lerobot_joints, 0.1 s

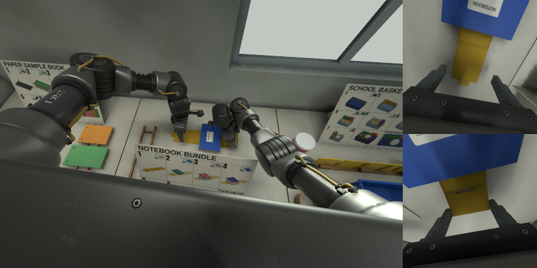R joints 38 -9 -33 43 -72 -99 11, 506 -103 38, 1 -43 -90, 100 3 0, 79. L joints 70 18 -107 81 -64 -15 65, 497 155 69, 0 0 -100, -100 -3 0, 96. Torso joints 866. Base. Head 9 62. Camera 114 9 782, 46 7 -88, 15 -99 0
{"right_j1.pos": 38.2, "right_j2.pos": -8.6, "right_j3.pos": -32.6, "right_j4.pos": 43.2, "right_j5.pos": -72.3, "right_j6.pos": -99.2, "right_j7.pos": 11.1, "right_grip.pos": 72, "left_j1.pos": 70.4, "left_j2.pos": 17.9, "left_j3.pos": -107.2, "left_j4.pos": 81.2, "left_j5.pos": -64.0, "left_j6.pos": -15.1, "left_j7.pos": 64.6, "left_grip.pos": 87, "t1.pos": 865.6, "forward.pos": 0.0, "left.pos": 0.0, "turn_left.pos": 0.0, "pan.pos": 8.5, "tilt.pos": 62.0}

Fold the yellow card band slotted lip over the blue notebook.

{"right_j1.pos": 40.2, "right_j2.pos": -10.9, "right_j3.pos": -36.0, "right_j4.pos": 38.8, "right_j5.pos": -68.5, "right_j6.pos": -101.6, "right_j7.pos": 10.5, "right_grip.pos": 70, "left_j1.pos": 70.4, "left_j2.pos": 17.9, "left_j3.pos": -107.2, "left_j4.pos": 81.2, "left_j5.pos": -64.0, "left_j6.pos": -15.2, "left_j7.pos": 64.6, "left_grip.pos": 87, "t1.pos": 865.6, "forward.pos": -0.1, "left.pos": 0.0, "turn_left.pos": 0.0, "pan.pos": 8.5, "tilt.pos": 62.0}
